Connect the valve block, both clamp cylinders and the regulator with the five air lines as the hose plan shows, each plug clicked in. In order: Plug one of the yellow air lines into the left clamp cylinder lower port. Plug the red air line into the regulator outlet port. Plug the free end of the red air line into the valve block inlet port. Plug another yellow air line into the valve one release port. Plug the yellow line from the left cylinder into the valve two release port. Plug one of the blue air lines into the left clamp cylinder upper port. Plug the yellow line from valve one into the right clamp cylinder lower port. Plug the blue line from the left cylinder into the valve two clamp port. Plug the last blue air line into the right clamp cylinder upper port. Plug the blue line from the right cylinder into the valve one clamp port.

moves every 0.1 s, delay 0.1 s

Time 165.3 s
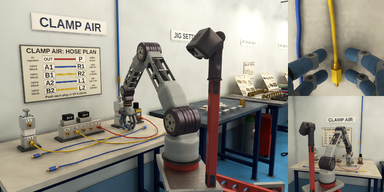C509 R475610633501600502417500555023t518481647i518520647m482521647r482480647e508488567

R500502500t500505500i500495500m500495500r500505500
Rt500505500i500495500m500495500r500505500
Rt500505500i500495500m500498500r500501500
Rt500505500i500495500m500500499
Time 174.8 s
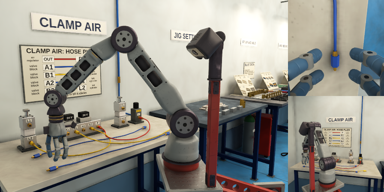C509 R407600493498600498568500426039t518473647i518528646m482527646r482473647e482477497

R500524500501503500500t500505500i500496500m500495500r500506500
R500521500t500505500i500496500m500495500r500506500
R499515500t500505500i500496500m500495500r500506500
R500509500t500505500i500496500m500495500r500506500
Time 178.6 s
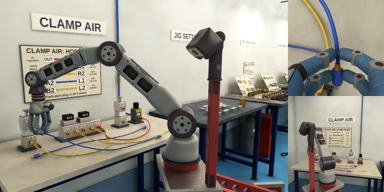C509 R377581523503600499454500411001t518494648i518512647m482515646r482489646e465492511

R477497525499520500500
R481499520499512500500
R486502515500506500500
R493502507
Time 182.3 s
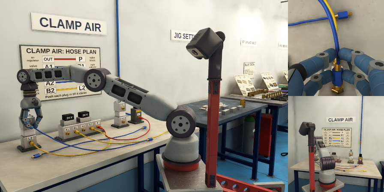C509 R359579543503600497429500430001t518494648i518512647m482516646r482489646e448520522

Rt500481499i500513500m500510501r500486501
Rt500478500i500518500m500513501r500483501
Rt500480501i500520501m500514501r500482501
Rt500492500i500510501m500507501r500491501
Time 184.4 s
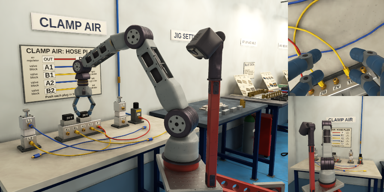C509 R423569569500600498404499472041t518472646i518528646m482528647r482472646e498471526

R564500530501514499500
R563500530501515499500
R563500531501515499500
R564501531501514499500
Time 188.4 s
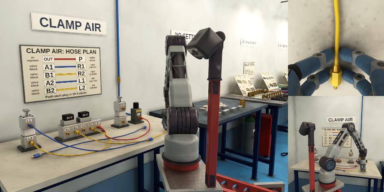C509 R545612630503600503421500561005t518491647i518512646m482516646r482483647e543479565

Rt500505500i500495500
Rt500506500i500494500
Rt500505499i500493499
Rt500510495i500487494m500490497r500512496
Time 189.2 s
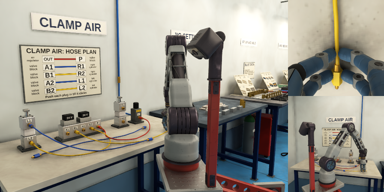C509 R546611630503600503421500561002t518493648i518511647m482514646r482488645e543479565

Rr500543468
R500500500m500456469
R500493500
R500484500
R498470501501499500500
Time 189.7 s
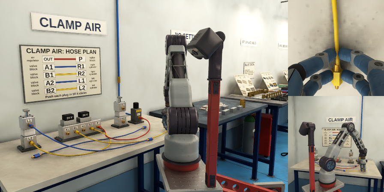C509 R546609630503600503421500561001t518494648i518511647m482514645r482488645e543478564

R492460501500495500500
R476459501500484500500
R459466503499473500500
R448480503499466500500
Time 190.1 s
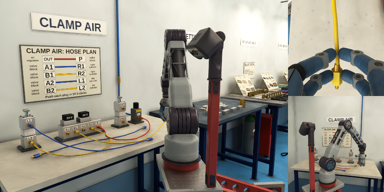C509 R538593630502600504412500547001t518494648i518511647m482514645r482488645e541472555

R443493504499463500500
R441500504499462500500
R441501504499462501500
R441501504499461501500t500536474
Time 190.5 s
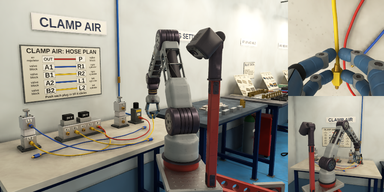C509 R514590632501600503400501493001t518494648i518511647m482514645r482488645e531473554

R442502504500462500500
R446507506500466500500
R452514508499472500500
R464522509499481501500
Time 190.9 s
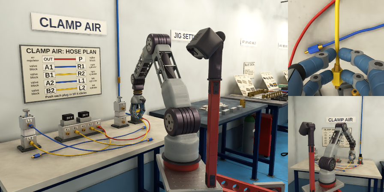C509 R489592635499600502418501442001t518494648i518511647m482514645r482488645e520478559

R475525509500489501500
R486522508500494501500
R492518506
R497510504501500500500
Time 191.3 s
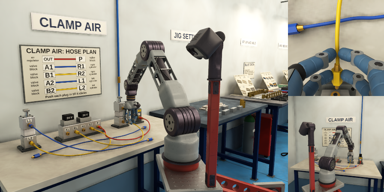C509 R480602638498600501429499430001t518494648i518511647m482514645r482488645e513486566

hold
hold
hold
R497499505
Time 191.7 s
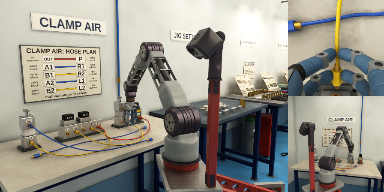C509 R479604639499600502428500430001t518494648i518511647m482514645r482488645e512487567

R494499509499500500500
R493500509
R494500507
R495500506
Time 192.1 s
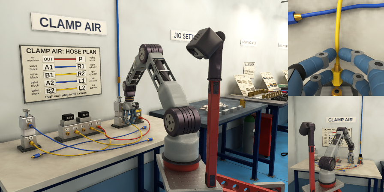C509 R477603642499600501428500430001t518494648i518511647m482514645r482488645e511489569

R496501505
R496500504
R496500504
R496500505
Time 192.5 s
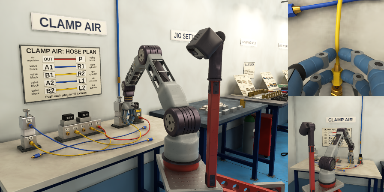C509 R475604644499600501428500430001t518494648i518511647m482514645r482488645e509491571

R495500506
R494500506
R493500507
R493500508
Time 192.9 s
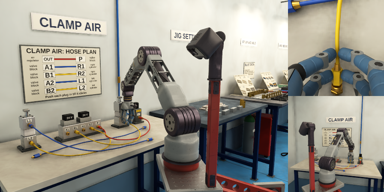C509 R474604645499600500428499430001t518494648i518511647m482514645r482488645e509493572

R493500508
hold
hold
R497500503
R499500501
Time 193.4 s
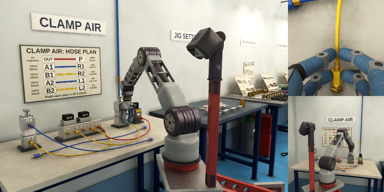C509 R473604646499600500428499430001t518494648i518511647m482514645r482488645e508494573

R500500500
R501500499
R501500499
R501500499
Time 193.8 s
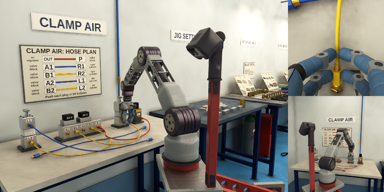C509 R473604646499600501428500430001t518494648i518511647m482514645r482488645e509493572

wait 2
Rt500532477i500456467m500460473r500539473
R500500500t500512490i500477486m500478489r500520489
Rt500488498i500505497m500503499r500494499
Rt500480499i500517499m500513501r500484501
Rt500478501i500520501m500516502r500483502
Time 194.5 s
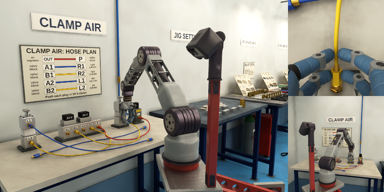C509 R473604646499600501428500430007t518489645i518511645m482515645r482485645e508493572

Rt500487501i500516502r500487502
Rt500496501i500506501m500505501r500495501
R501499499t500501500i500501500r500500499
R504491496i500499500m500499500r500501500
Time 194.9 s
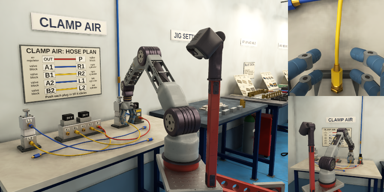C509 R473604646499600501428500430042t518471647i518529647m482529647r482471647e509493572

R509482490500501500500
R515471481500504500500
R519465472500510500500
R523469460500523500500
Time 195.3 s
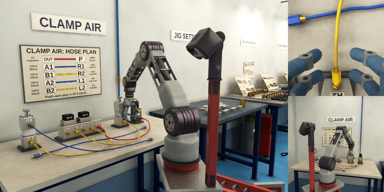C509 R478594640499600501425500434040t518472646i518528647m482529647r482472647e512486566

R525479450500535500500
R525489448500540500500
R522497450499542500500
R520500450499543500500
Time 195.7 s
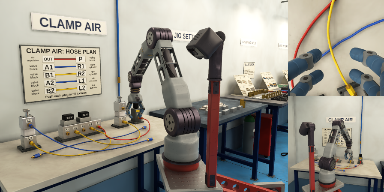C509 R489587619499600503402500479040t518472646i518528647m482529647r482472647e521471548

R520500450500543500500
R521500451500542500500
R521500452499542500500
R519502455499540500500
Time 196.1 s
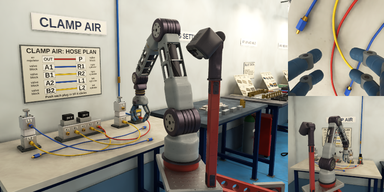C509 R498587597501600503409499542040t518472646i518528647m482528647r482472647e527464532

R517506459499536499500
R514514466499530499500
R511521474500523500500
R506523485500513500500
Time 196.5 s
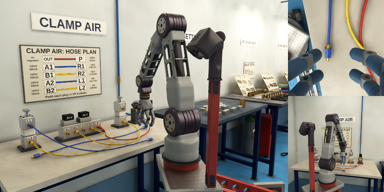C509 R505591580503600502441500581040t518472646i518528647m482528647r482472647e532460521

R503521493500505500500
R501513498
R500504500
hold
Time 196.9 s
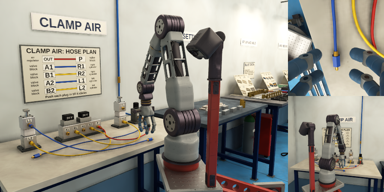C509 R506598577503600502448499585040t518472646i518528647m482528647r482472647e531461524

hold
R501509500t500501500i500498500m500497499r500502500
R501518500499498500500t500504500i500495500m500494499r500506500
R501523500t500504500i500495500
R501523500t500504500i500495500m500495500r500506500
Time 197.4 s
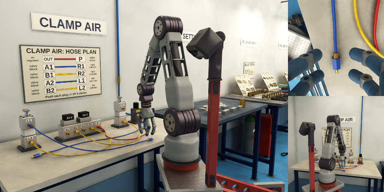C509 R506602577503600502447500585037t518474646i518526647m482526646r482474647e529462528

R500520500500499500500t500504500i500495500m500496500r500506500
R500515500t500504500i500495500m500496500r500506500
R500510500t500504500i500495500m500496500r500506500
R500505500t500504500i500495500m500496500r500506500
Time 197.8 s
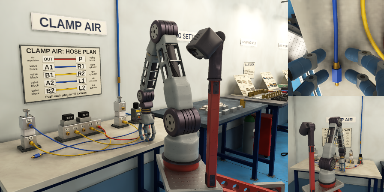C509 R506610577503600501445501584025t518479646i518520647m482521646r482481647e525465536

R500502500t500504500i500495500m500496500r500506500
Rt500504500i500495500m500496500r500506500
Rt500504500i500495500m500501500r500501499
Rt500504500i500495500m500501500
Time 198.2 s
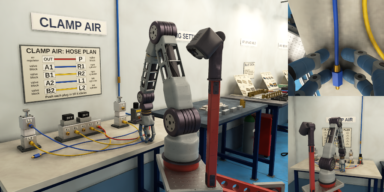C509 R506612577503600501445500584015t518484646i518515647m482517647r482486648e524466537

Rt500504500i500495500r500500499
Rt500504500i500495500
Rt500504500i500495500
Rt500504500i500494500
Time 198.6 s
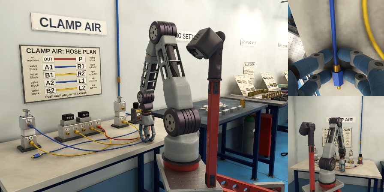C509 R506612577503600501445500584005t518489646i518510647m482519647r482486647e524466537

Rt500505500
Rt500506500i500493499
R500502499500500500500t500503498i500495498m500498499r500502499
Rt500517492i500476488m500478492r500521491
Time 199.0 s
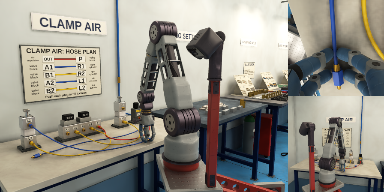C509 R506611577502600501445500584003t518490648i518509648m482519647r482485647e524466537

Rt500529483i500460473m500462479r500538478
Rt500537475i500451460m500453468r500546466
Rm500455468
Ri500452460r500544467
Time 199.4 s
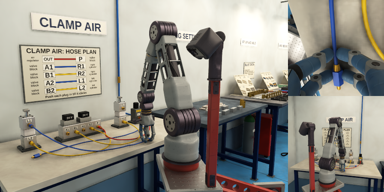C509 R506612577502600501445500584002t518490648i518508647m482516646r482489646e524466537

hold
R500500500
R500493500
R500484500
R498470500500498500500
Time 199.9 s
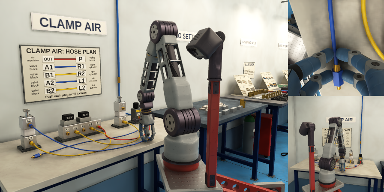C509 R506610577502600501445500584002t518490648i518508647m482515646r482489646e525465536

R492460500500495500500
R476459501500486500500
R459466503499476500500
R445480504499468501500
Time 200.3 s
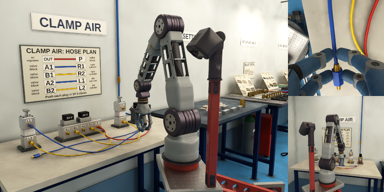C509 R499594578502600502433500574002t518490648i518508647m482515646r482489646e530461523

R439493504499464501500
R436500504499462501500
R436501504499462501500
R436501504499462501500
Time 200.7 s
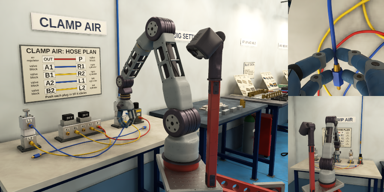C509 R472590580501600501404500529002t518490648i518508647m482515646r482489646e520463526

R436501504499462501500
R436501504498462500500
R437502505498463500500
R443506506499467501500
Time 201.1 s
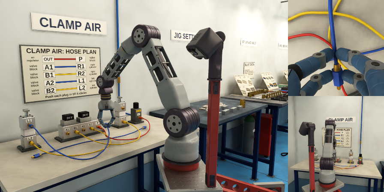C509 R444590582501600499404501472002t519490648i518508647m482515646r482489646e504470533

R451512507500473501500
R462519509500481501500
R473523510500489501500
R484521509500495500500
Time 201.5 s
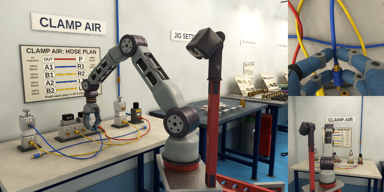C509 R425597585501600499420500440002t519490648i518508647m482515646r482489646e489481539

R491517507
R497510504500500501500
hold
hold
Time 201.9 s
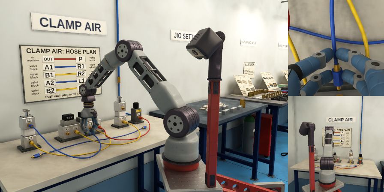C509 R422603588501600498422500438002t519490648i518508647m482515646r482489646e483486543

hold
R497499504
R494499508499499499500
R494500508
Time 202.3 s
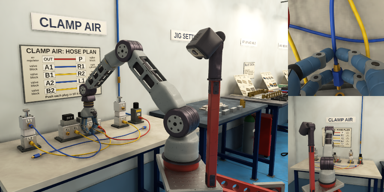C509 R421602589501600498422500438002t519490648i518508647m482515646r482489646e483487543

R494500506
R495500505
R496500505
R496500504
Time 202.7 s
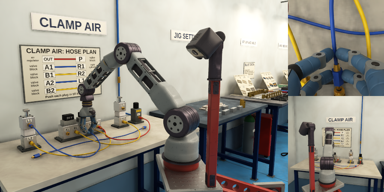C509 R418602592502600498422500437002t519490648i518508647m482515646r482489646e481489545

R496500504
R496500505
R495500506
R494500506
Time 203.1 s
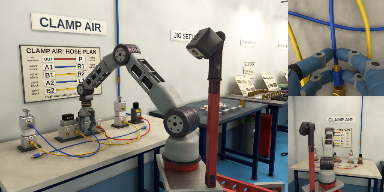C509 R417602593502600497422500437002t519490648i518508647m482515646r482489646e480491546

R494499507
R493500508
R492500508
hold
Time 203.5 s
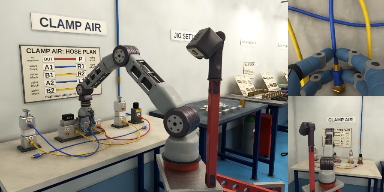C509 R416603594503600497422500437002t519490648i518508647m482515646r482489646e479492547

hold
R497499503
R500499501
R501499500501500501500
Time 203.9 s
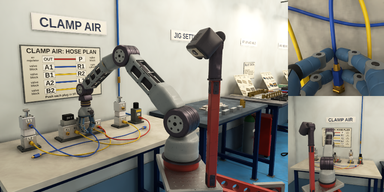C509 R416603594502600497422500437002t519490648i518508647m482515646r482489646e479492547

R501499499
R501499499
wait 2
R501500500t500532478i500457466m500459473r500540472
R500500500t500514490i500478485m500477488r500521488
Rt500491498i500508498m500502499r500494499
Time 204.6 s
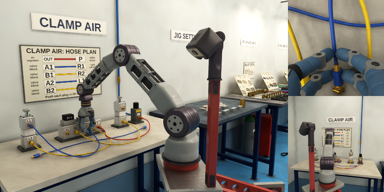C509 R416603594502600498422500437002t519490648i518508647m482515646r482489646e480491547

Rt500483500i500520500m500512501r500484501
Rt500481501i500523501m500514502r500483502
Rt500488501i500517501m500513501r500486501
Rt500497500i500506500m500505500r500495500
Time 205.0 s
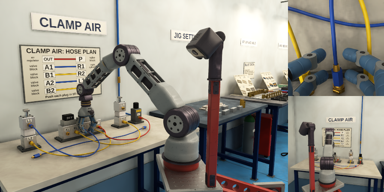C509 R416603594502600498422500437031t519475647i518522646m482524646r482476646e480491547

R501498500m500501500
R503489499m500499500r500501500
R506478498500502500500
R517468502500507500500m500499500
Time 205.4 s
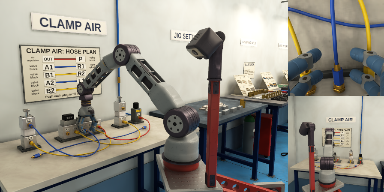C509 R417601594502600498422500437041t519472647i518528646m482529647r482471646e481490546

R531464510500513500500
R547473522501521500500
R558488531501527500500
R563497536501531500500
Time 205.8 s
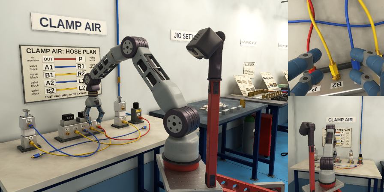C509 R429587598501600499411500454041t519472647i518528646m482528647r482472646e492481544

R564499537501532500500
R564500537501531500500
R564500537502531500500
R564500537502532499500
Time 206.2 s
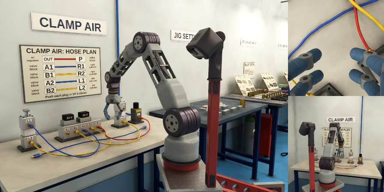C509 R457587614499600500400499499040t519472647i518528646m482528647r482472646e506476549

R563500536501531499500
R559502534501529499500
R554505531501527499500
R543513525501521499500
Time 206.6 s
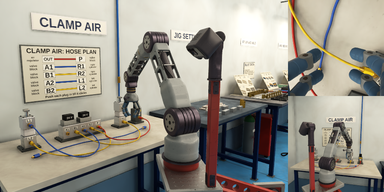C509 R485587629500600502410499544040t519472647i518528646m482528647r482472646e518476555

R531521518501515498500
R517525510501509498500
R507522504
R502513501
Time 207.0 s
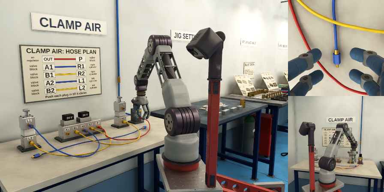C509 R499595637502600502424500565040t519472647i518528646m482528647r482472646e522479562

R500504500
hold
hold
R500508501500499501500t500502500i500499500m500498500r500501500
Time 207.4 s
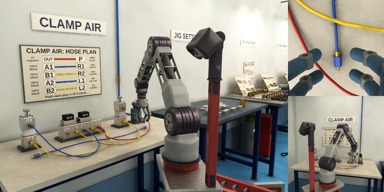C509 R499598638503600503424500565040t519472647i518528646m482528647r482472646e522481563

R500517502500498501500t500505500i500495500m500495500r500505500
R500523501499498500500t500505500m500495500
R499524501499498500500t500505500i500495500m500495500r500504500
R499521501t500505500i500495500m500495500r500504500
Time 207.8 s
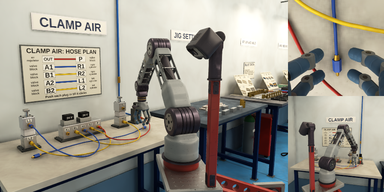C509 R499604638502600502423500563033t519476647i518525646m482524647r482475646e521483566

R500515500t500505500i500495500m500495500r500504500
R500509500t500505500i500495500m500495500r500504500
R500505500t500505500i500495500m500495500r500504500
R500502500t500505500i500495500m500495500r500504500
